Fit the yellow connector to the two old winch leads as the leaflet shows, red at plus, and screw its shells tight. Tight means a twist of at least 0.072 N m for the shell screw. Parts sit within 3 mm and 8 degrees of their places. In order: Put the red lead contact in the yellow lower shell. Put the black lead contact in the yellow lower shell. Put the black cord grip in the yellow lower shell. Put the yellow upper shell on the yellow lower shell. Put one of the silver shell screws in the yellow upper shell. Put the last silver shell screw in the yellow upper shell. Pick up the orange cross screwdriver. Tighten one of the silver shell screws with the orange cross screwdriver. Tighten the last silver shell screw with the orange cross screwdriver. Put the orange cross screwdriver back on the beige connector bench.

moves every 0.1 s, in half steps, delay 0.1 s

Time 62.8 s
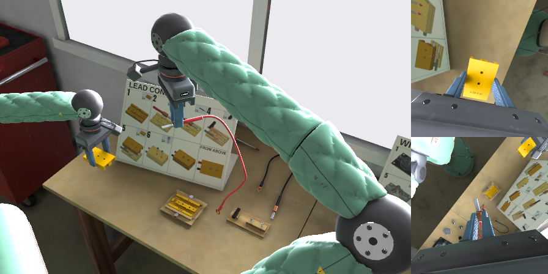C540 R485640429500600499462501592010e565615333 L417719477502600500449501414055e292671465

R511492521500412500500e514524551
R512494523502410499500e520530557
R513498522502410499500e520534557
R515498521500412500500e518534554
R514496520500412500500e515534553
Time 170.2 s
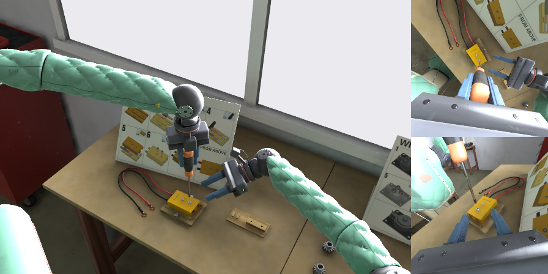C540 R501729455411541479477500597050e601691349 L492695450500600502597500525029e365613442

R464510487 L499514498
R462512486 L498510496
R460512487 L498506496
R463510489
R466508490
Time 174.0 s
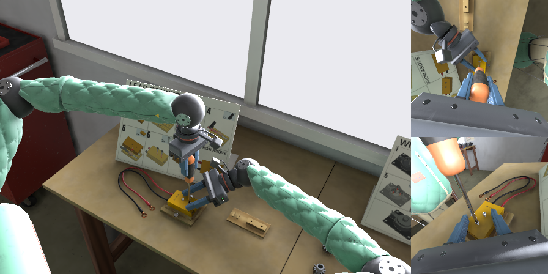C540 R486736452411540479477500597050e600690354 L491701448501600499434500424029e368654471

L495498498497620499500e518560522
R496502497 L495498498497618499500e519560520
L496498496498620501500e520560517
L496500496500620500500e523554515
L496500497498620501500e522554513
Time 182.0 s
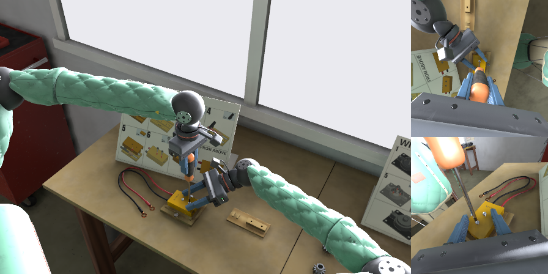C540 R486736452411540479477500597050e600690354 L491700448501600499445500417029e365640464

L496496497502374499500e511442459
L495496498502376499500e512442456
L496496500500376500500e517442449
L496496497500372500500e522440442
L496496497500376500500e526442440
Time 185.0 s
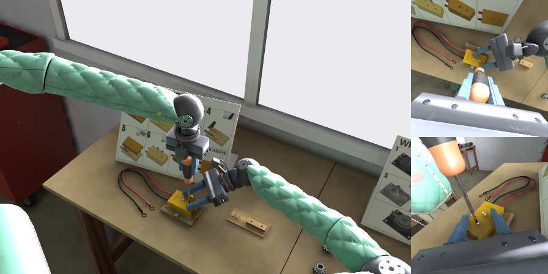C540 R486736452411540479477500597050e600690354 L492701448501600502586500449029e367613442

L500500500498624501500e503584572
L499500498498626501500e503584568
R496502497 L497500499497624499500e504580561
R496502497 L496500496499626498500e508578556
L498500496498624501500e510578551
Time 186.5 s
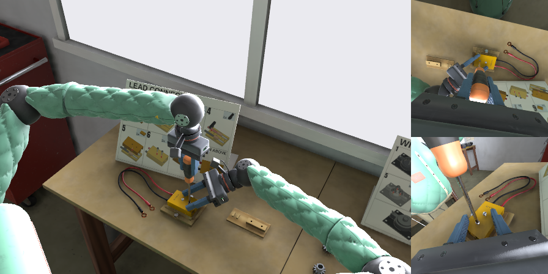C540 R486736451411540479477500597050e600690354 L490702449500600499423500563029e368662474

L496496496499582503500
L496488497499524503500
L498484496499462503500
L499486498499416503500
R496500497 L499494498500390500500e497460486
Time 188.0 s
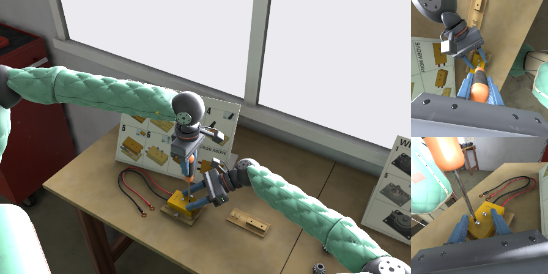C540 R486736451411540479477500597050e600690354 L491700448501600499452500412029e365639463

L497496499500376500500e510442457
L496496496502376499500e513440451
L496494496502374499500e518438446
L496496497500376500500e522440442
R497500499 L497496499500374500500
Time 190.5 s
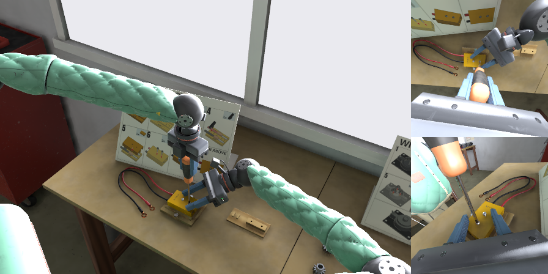C540 R486736452411540479477500597050e600689354 L492702448501600502578500437029e366617446

L499502498498628501500e503586568
L499502498498628501500e505582563
R496500497 L497502499497628499500e507582559
L497502499497626499500e510580551
L496502497497626499500e512578546
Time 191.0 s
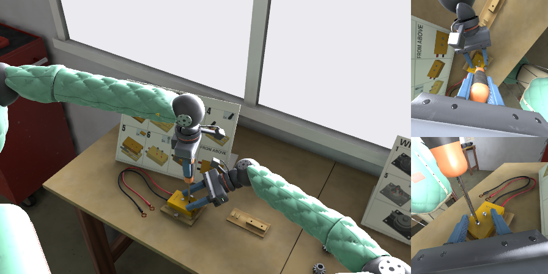C540 R486736451411540479477500597050e600690354 L491702448501600500466500406029e365635461

L497502495500626500500e514576542
R499502498 L498502496498622501500e517572538
L498502496498620501500e520570535
L497502495498618501500e518568531
L497502495498622501500e519568529
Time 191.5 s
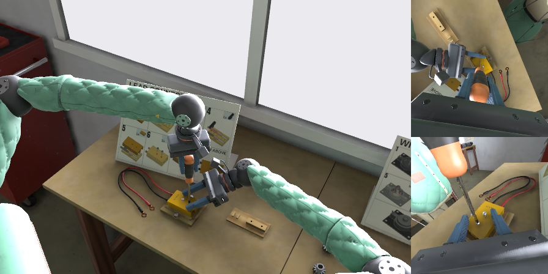C540 R486736452411540479477500597050e600690354 L490702448500600499401500487029e367651470

L496502497496620502500e517566525
L495502498496620502500e518564522
L494502496498622501500e520562521
R496500497 L496502497499616503500e521556519
L495496498499574503500
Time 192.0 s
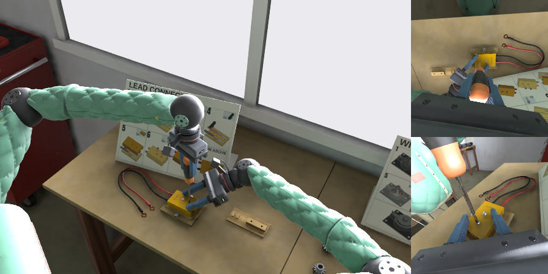C540 R486736452411540479477500597050e600690354 L490702449500600500432500573029e369664475

L496488497499514503500
R497502499 L496484497499452503500
L496486497499410503500e502464486
R496500497 L498494496500388500500e495460485
L498496496502380499500e494458483
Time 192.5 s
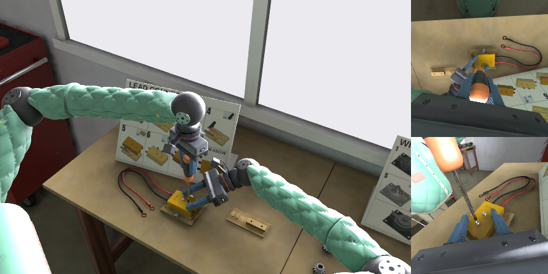C540 R486736452411540479477500597050e600690354 L490700449498600499424500565029e370663475

L498496501500380500500e495458482
R499502498 L498496501500378500500e495456480
L497496499502382499500e496456479
L497496499502382499500e498454479
L496496502499378498500e498450474
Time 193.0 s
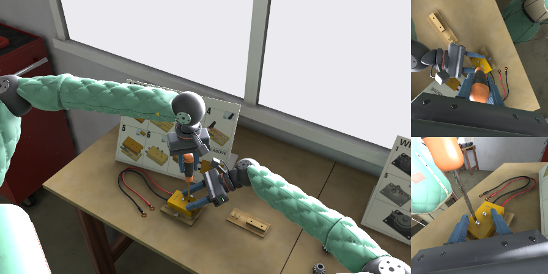C540 R486736452411540479477500597050e600690354 L490700448500600499406499465029e367650469

L496496502499378498500e501450470
L498496501500374500500e503446467
L496496497502374499500e508444462
L496496496502378499500e509444460
L496498500500374500500e511442454
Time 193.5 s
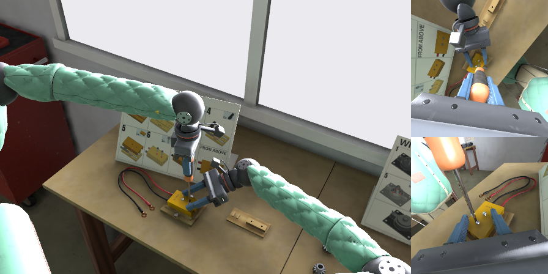C540 R486736452411540479477500597050e600690354 L491700448502600500489500401029e365634460

R496500497 L497496499500374500500e516440452
L497496499500376500500e520440447
L497496495502376499500
R496502497 L497496499500376500500
L497496499500374500500e534442434
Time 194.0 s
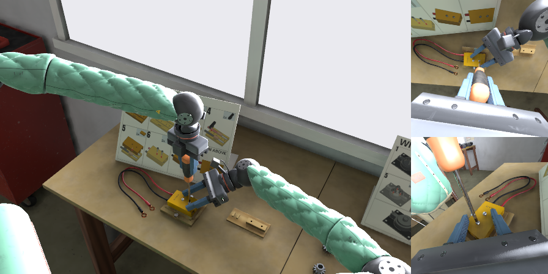C540 R486736451411540479477500597050e600690354 L492700448501600501584500446029e366617446

R497502499 L497496499500374500500e541442426
L499496498501374502500e545444419
L498498496501376502500
L497496499500398500500
L496496497502444499500
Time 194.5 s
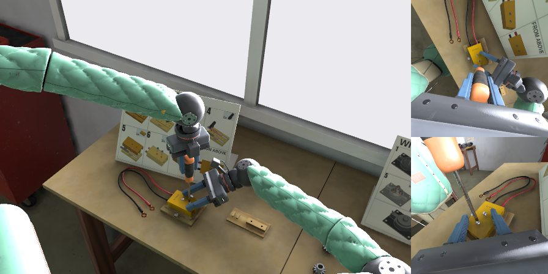C540 R486736451411540479477500597050e600690354 L492700449499600501585500553029e373601425

hold
hold
hold
hold
L496496496
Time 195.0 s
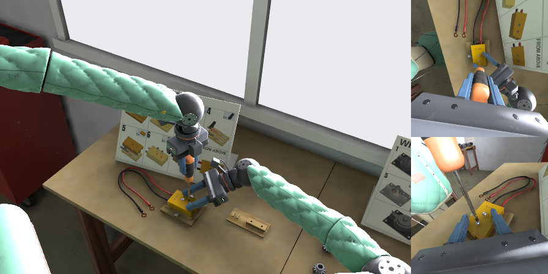C540 R486736452411540479477500597050e600690354 L491700449499600502577500564029e375597419

L496494496
L496494496
R496500497
hold
hold
R497502499
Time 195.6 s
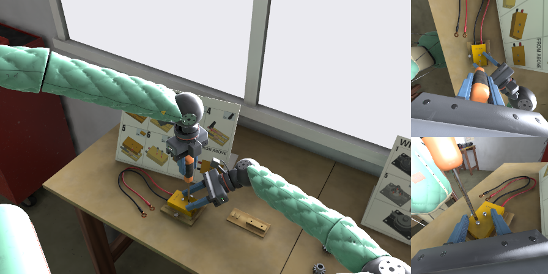C540 R486736452411540479477500597050e600690354 L491700449499600502577500564029e375597419

hold
L496498500
L496498502
hold
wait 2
L497504499500512500500
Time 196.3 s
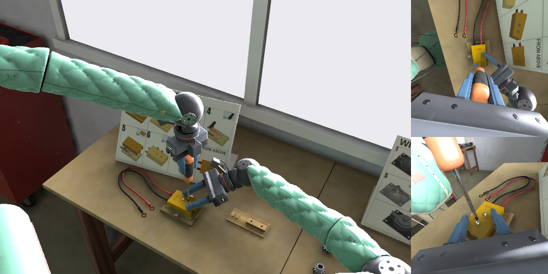C540 R486736452411540479477500597050e600690354 L491700449499600502577500564029e375597419

R496500497 L497512499500530500500
L496510500500568500500
L496506497500602500500
R497502499 L494506501497620499500e479570596
L496506502496626500500
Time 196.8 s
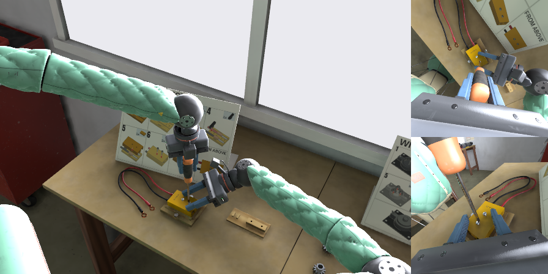C540 R486736451411540479477500597050e600689354 L491701449500600503599500514029e371603429

L500504500496624502500
L499504498498626501500
L498504496498626501500e494584581
L497506499496628500500e498584575
L498506496496628502500e503584568
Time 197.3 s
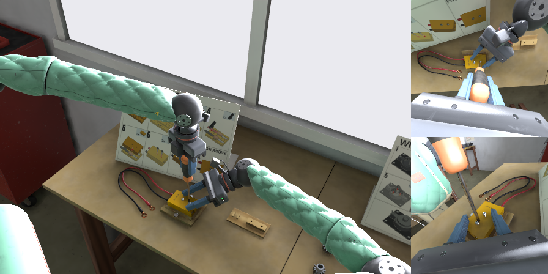C540 R486736452411540479477500597050e600690354 L491701449502600503556501417029e365620449

R498500496 L498506496496626502500e506586564
L498506496496628502500e510586560
L497506495496628502500e513584556
L499504494496626502500e514580549
L498506492496626502500e514580546
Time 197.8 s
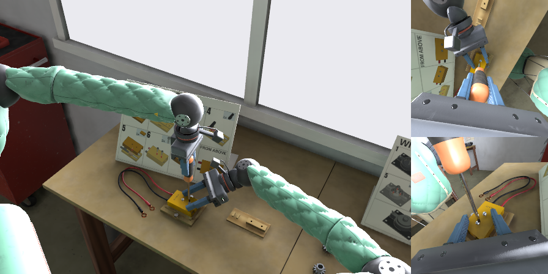C540 R486736451411540479477500597050e600690354 L490701448502600501450502413029e365637462

L499506494495626503500e517580543
R497502499 L498504496494624501500e517576538
L496502497496622500500e516572532
L496500496497620499500e517570529
R496500497 L498500492498620501500e520566526
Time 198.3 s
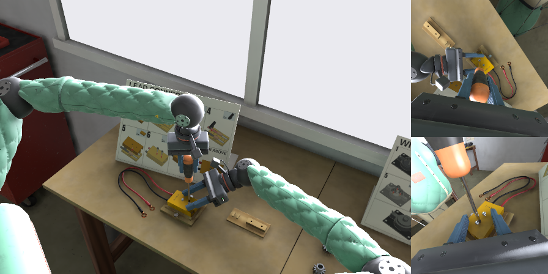C540 R486736452411540479477500597050e600690354 L490702449500600499400500505029e367653471

L499500494496618502500e522562522
L497500495496620502500e522562521
L496498496496620500500e517562521
R496502497 L496492497496584500500
L500484496496524502500
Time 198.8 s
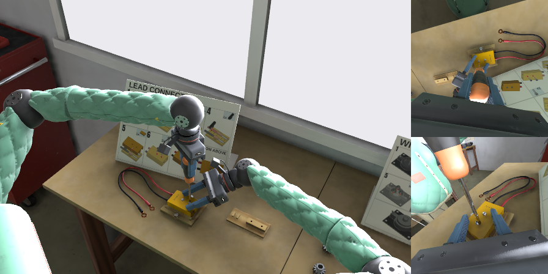C540 R486736452411540479477500597050e600690354 L490702450499600501447499585029e369666476

L499484494498464501500
L498488492500416500500
L496494500499390498500e494464487
L495496503499380498500e492456484
L496498502499380498500e494456483
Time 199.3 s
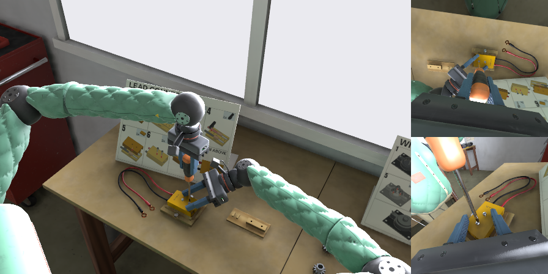C540 R486736451411540479477500597050e600690354 L490700449499600498415500552029e369662474

L498498501500380500500e497456481
L498496501500382500500e498456479
L497496499500380500500e499454476
L496496497502378499500e498452474
R497500499 L496496497502380499500e500450473
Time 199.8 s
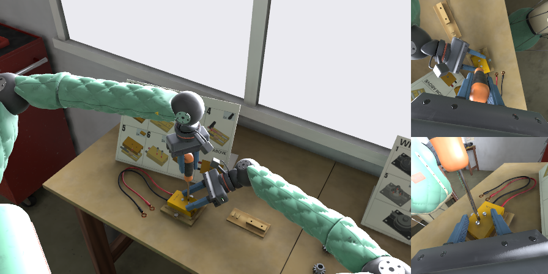C540 R486736451411540479477500597050e600690354 L490700449500600498409499459029e366648468

L496496500500376500500e502446468
L496496500500374500500e504444464
R498502496 L496496500500374500500e507444461
L496494496502374499500e510440457
L496494496502374499500e513440451
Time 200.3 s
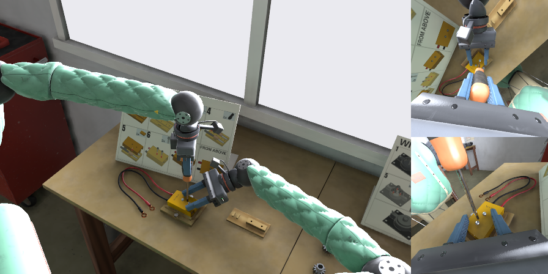C540 R486736451411540479477500597050e600690354 L490700448501600500506499400029e364632459

R497502499 L495494498500374500500e518438446
L497496499500374500500e522440442
L497496499500376500500e528442439
L496498497500372500500e533440432
L496496497500372500500
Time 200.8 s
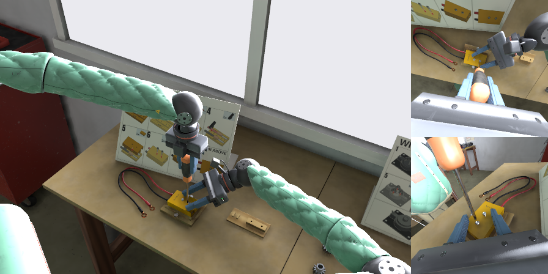C540 R486736452411540479477500597050e600690354 L491700449501600501592500462029e366614443

L500496496501374502500
L499498498501374502500
L497498499500388500500
L496496497502436499500
R497500499 L495496498502478499500
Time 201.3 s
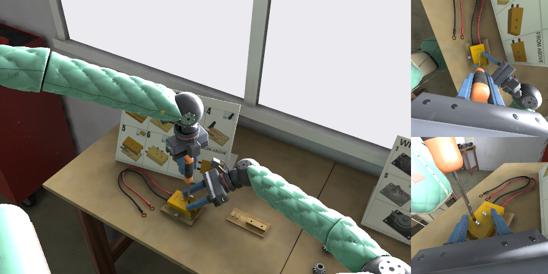C540 R486736451411540479477500597050e600690354 L491700449499600501583500556029e374599423

hold
R497502499 L497498499500500500500
R496502497
hold
L498494501
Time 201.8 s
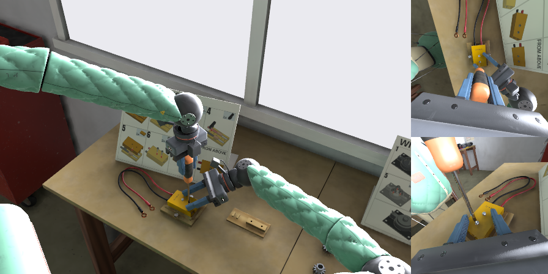C540 R486736452411540479477501597050e600689354 L491700449499600502577500564029e374598420

L497494504
hold
hold
hold
R496500497 L496506497500512500500e513512516
L496514500500530500500e509522531
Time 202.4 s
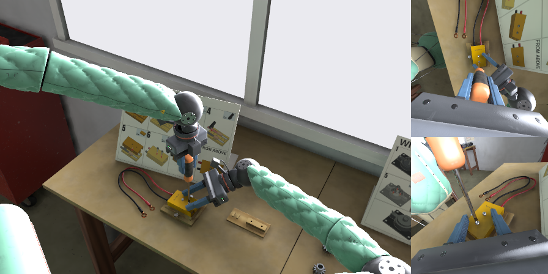C540 R486736452411540479477500597050e600689354 L491700450499600502577500564029e374598420

L497510499500566500500e495542561
R497502499 L497502504498602501500e485562586
L497502504498622501500e482574598
L496500502498628501500e483580600
L498500496501626502500e491578589
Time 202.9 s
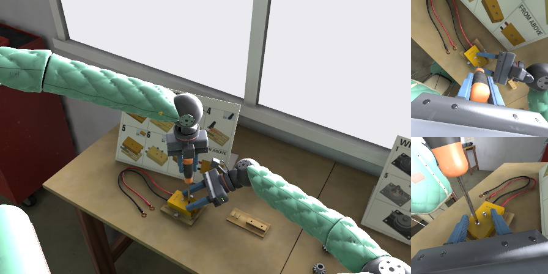C540 R486736451411540479477500597050e600690354 L491702450501600502600499503029e369607434

L501500497499626503500e498580584
R498500496 L499500498499628503500e503582577
L498500496499626503500e503584572
L498500496499626503500e506582566
L498500496499624503500e512578559
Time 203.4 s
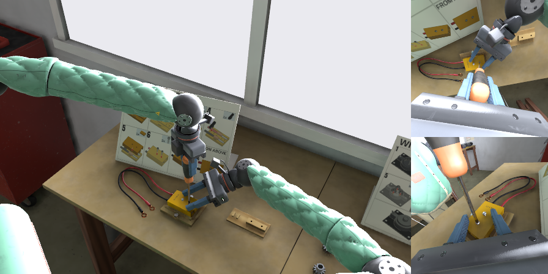C540 R486736451411540479477500597050e600690354 L492702449503600501546500411029e365624453

L498500496499626503500e514578554
R496502497 L495500494500628500500e514576549
L495500494500626500500e515574544
L496500497498622501500e518572540
L498500496499622503500e521572537
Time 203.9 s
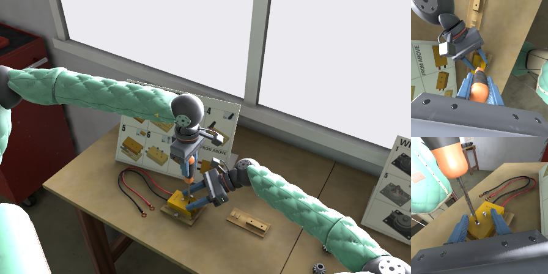C540 R486736452411540479477500597050e600689354 L491702448502600500440501420029e365641465

L498500496499622503500e521570532
L496500497498618501500e519566529
L494500496498620501500e516566528
R497500499 L495500498498620501500e518562527
L496500497499620503500e521560523
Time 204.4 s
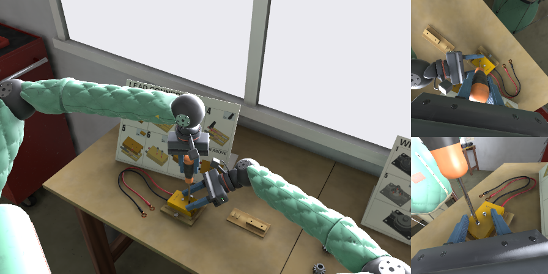C540 R486736451411540479477500597050e600690354 L490702449500600499401500515029e367656472

L495500498499620503500e522558521
R498502496 L494500496501622502500e518556518
L494494496501584502500
L495488498499526503500
L495486498499462503500
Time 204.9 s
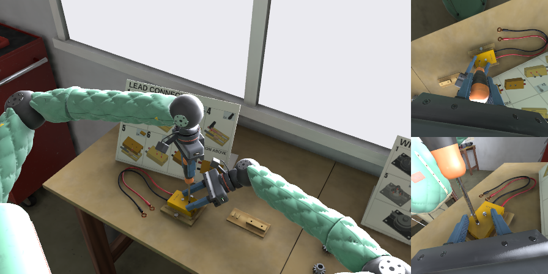C540 R486736451411540479477500597050e600689354 L490702449499600500458500591029e370668477

L498488496501414502500
R496500497 L499494494502388499500e498458483
L501496497500384500500e495454482
L497496499499384498500e497456481
L498494501499382498500e497456481
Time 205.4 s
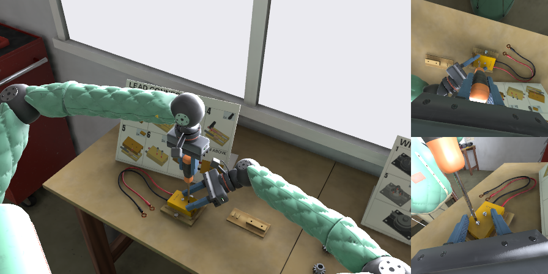C540 R486736451411540479477500597050e600690354 L490701448499600499414499551029e368659473

R497502499 L501496497502382499500e501456479
L501494502500378500500e504452476
L501496502500382500500e503454474
L500496504500376500500e501450470
L499496498502376499500e504448469
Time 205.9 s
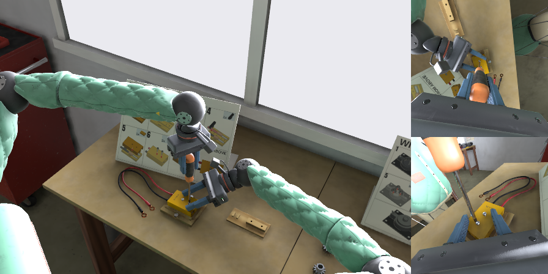C540 R486736451411540479477500597050e600690354 L491700448501600498419499441029e366645467

L497494499502372499500e504444464
L497496499502374499500e507442461
L496496502500376500500e510442457
L494496501500374500500e512442452
L494496501500374500500e512442449
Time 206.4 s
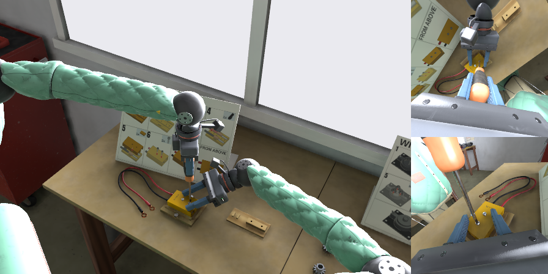C540 R486736451411540479477500597050e600689354 L492700448502600500518500402029e366628456

L492496497502374499500e518440442
R497500499 L494494496502374499500e523438439
L494496501500374500500e529440434
L496496500500374500500
R498502496 L495498498500374500500
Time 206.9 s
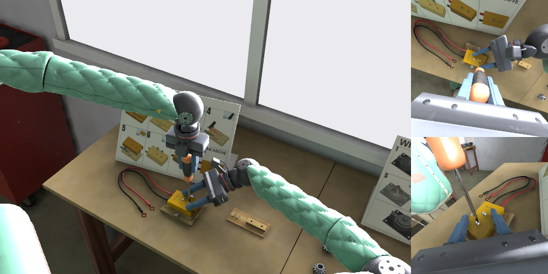C540 R486736452411540479477501597050e600689354 L492700449501600502596500473029e368611439

L496496496500376500500
L496496497500388500500
L497496499500436500500e538478456
Le524496486
L496496500500498500500
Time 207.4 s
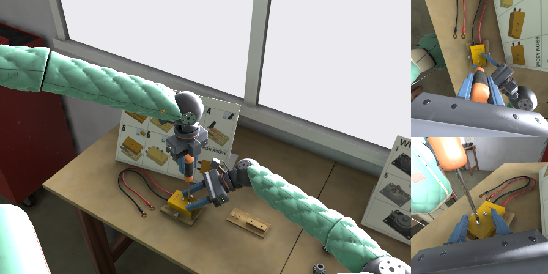C540 R486736451411540479477500597050e600689354 L491700450499600501577500563029e375598420

hold
L498496496
R496500497 L501498493
L501500493
L499498494
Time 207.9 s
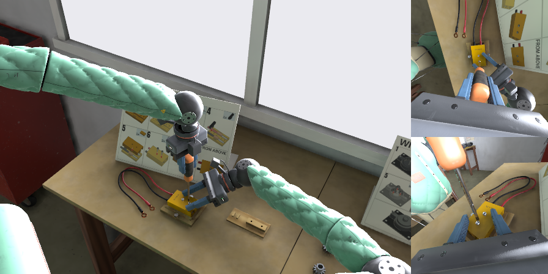C540 R486736452411540479477500597050e600689354 L491700450499600501577500564029e375597419

hold
R497502499
hold
L497500499500504500500
L497508499500514500500
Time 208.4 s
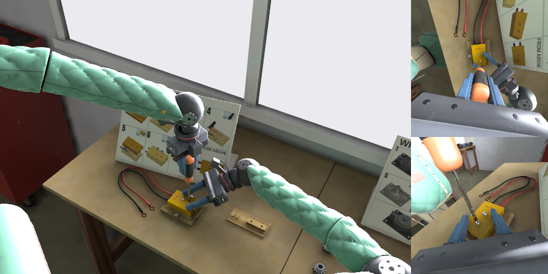C540 R486736452411540479477500597050e600689354 L491700449499600501577500564029e375597419

L497512499500534500500
L498508501500574500500
L496502500500608500500
L497500499500622500500
L499500498500626500500e484576593
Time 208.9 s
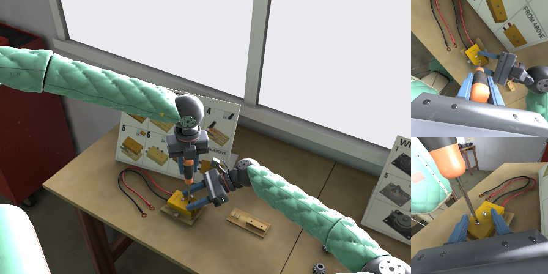C540 R486736451411540479477500597050e600689354 L492702449499600502598500521029e371604430

L500502500498626501500e492580587
R498500496 L498502501497626499500e494582581
L498502501497626499500
L496502497499628498500
R496500497 L498502496500626500500e505582567
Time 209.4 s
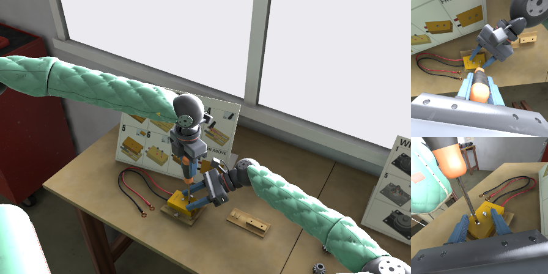C540 R486736452411540479477500597050e600690354 L492702448501600501562500421029e366621450

L501502497498626501500e509578558
L499502498498628501500e512580555
R498502496 L497502499497628499500e511582553
L497502499497626499500e513578547
L500502496498626501500e517576543
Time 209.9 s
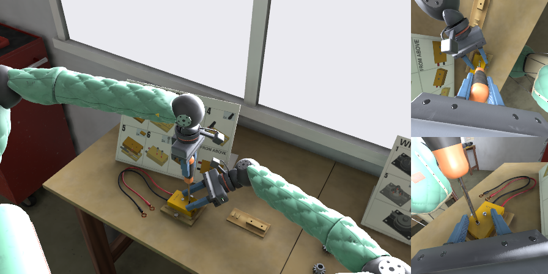C540 R486736451411540479477500597050e600690354 L491702448501600499445500416029e365639463

R497502499 L498504492500622500500e519572538
L498502496497624499500e517572534
L496502497496622500500e515570530
L496502493498620501500e519568529
L496502491500622500500e520564526
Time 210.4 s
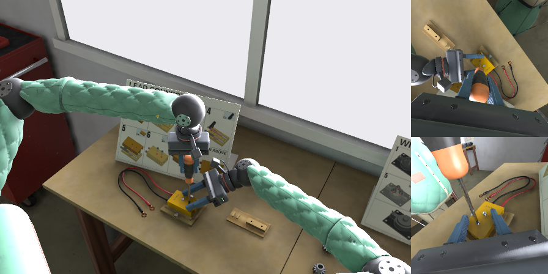C540 R486736452411540479477500597050e600690354 L490702449500600499400500509029e367654471

L495502494498620501500e519562524
L495502498496622502500e520564521
R496500497 L496502497497618504500e520558517
L497496499497572504500
L497486499499514503500
